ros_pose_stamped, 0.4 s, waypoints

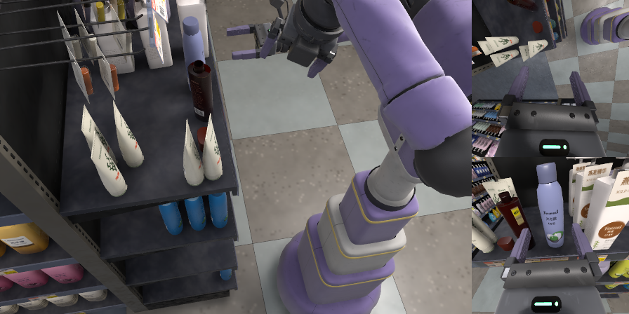R 353 -307 1192, 100 0 0, 0 -100 0, 68. L 315 -18 1419, 19 -28 -94, -88 39 -29, 68. Camera 467 403 1863, -8 -51 -85, -99 17 0
right_pose: {position: {x: 0.3530, y: -0.3070, z: 1.1916}, orientation: {x: -0.707, y: -0.002, z: -0.707, w: 0.001}}
right_gripper: {position: 0.0680}
left_pose: {position: {x: 0.3153, y: -0.0182, z: 1.4193}, orientation: {x: -0.527, y: 0.833, z: -0.170, w: 0.004}}
left_gripper: {position: 0.0680}

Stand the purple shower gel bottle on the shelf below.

right_pose: {position: {x: 0.4613, y: -0.3087, z: 1.1791}, orientation: {x: -0.707, y: -0.002, z: -0.708, w: 0.001}}
left_pose: {position: {x: 0.3155, y: -0.0181, z: 1.4194}, orientation: {x: -0.527, y: 0.833, z: -0.170, w: 0.004}}
